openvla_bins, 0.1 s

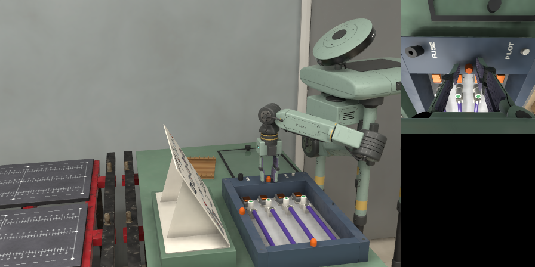R 256 161 1908, 2 95 32, 99 -7 15, 34. Base. Camera 1675, -2 -95 -32

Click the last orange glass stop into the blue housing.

128 125 128 128 128 128 72 128 128 128
